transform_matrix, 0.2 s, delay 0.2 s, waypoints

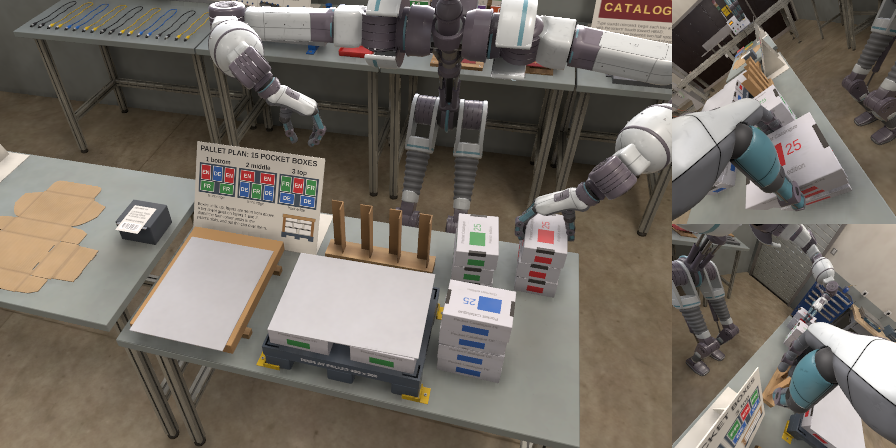R 474 -342 1087, 1 0 -100, -14 99 0, 31, tips 21 32 153, 30 83 155, 6 84 154. L 499 351 885, 0 0 -100, -6 100 0, 108, tips 21 8 153, 30 -119 155, 5 -121 155. Base. Camera 1796 176 2035, -70 -23 -67, -27 96 -5
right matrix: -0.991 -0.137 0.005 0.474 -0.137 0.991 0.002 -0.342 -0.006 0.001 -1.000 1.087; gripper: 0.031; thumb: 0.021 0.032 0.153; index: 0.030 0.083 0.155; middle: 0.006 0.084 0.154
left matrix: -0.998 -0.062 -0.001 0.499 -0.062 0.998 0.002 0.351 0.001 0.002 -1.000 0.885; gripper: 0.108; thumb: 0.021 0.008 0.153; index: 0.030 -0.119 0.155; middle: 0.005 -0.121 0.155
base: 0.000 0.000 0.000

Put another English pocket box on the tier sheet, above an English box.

right matrix: -0.991 -0.130 0.011 0.474 -0.130 0.992 -0.002 -0.342 -0.010 -0.003 -1.000 1.086; gripper: 0.030; thumb: 0.022 0.032 0.153; index: 0.030 0.084 0.155; middle: 0.006 0.083 0.154
left matrix: -0.998 -0.064 -0.002 0.508 -0.064 0.998 0.002 0.332 0.002 0.002 -1.000 0.925; gripper: 0.093; thumb: 0.022 -0.029 0.157; index: 0.029 -0.094 0.156; middle: 0.006 -0.108 0.155
